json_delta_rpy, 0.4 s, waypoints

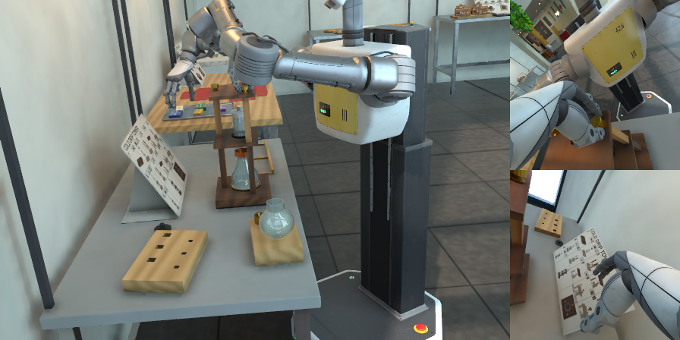R 441 -520 316, 0 0 -100, 92 39 0, 89, tips 10 -1 133, 26 104 135, 7 104 135, -11 44 71. L 344 -183 404, -1 -1 -100, 100 -4 0, 18, tips 16 -32 134, 26 -67 135, 6 -66 135, -11 -47 60. Base. Camera 1035 1279 727, -41 -84 -35, -89 46 -7

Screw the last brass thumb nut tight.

{"right": {"position": {"x": 0.2, "y": -0.6, "z": -0.4}, "thumb": {"thumb_x": 0.2, "thumb_y": 0.0, "thumb_z": 0.0}, "index": {"index_x": 0.4, "index_y": 0.0, "index_z": 0.0}, "middle": {"middle_x": -0.1, "middle_y": 0.4, "middle_z": -0.1}, "ring": {"ring_x": 0.0, "ring_y": 0.0, "ring_z": 0.1}}, "left": {"position": {"x": -0.1, "y": 0.0, "z": 1.1}, "rotation": {"roll": 0.3, "pitch": -0.5, "yaw": 9.0}, "grip": 0.04, "thumb": {"thumb_x": 0.0, "thumb_y": 1.0, "thumb_z": 0.0}, "index": {"index_x": 0.0, "index_y": -1.0, "index_z": 0.0}, "middle": {"middle_x": 0.0, "middle_y": 0.0, "middle_z": 1.0}, "ring": {"ring_x": 0.0, "ring_y": -0.1, "ring_z": 0.0}}, "base": {"forward": 0.0, "left": -0.1, "turn_left": 0.0}}
